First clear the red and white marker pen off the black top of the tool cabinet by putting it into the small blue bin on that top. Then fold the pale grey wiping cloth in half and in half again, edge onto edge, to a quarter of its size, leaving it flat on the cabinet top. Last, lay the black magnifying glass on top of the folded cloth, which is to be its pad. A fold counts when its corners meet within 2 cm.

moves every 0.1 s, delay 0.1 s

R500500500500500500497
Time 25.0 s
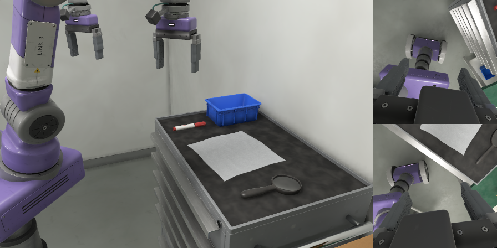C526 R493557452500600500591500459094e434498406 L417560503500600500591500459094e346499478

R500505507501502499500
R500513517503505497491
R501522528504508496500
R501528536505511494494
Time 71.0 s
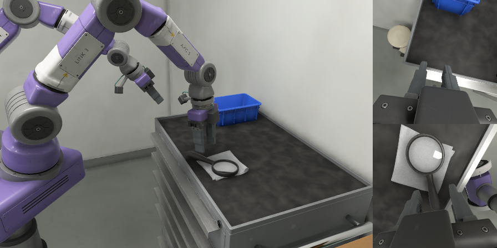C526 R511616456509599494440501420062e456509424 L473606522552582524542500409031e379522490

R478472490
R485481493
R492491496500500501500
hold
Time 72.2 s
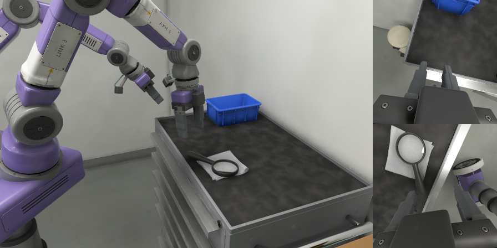C526 R503604452508599494440500420070e448504418 L473606522552582524542500409031e379522490

hold
hold
hold
hold
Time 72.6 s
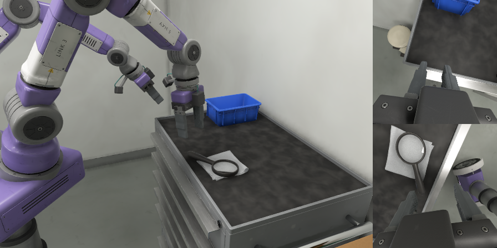C526 R503604452508599494440500420070e448504418 L473606522552582524542500409031e379522490

done
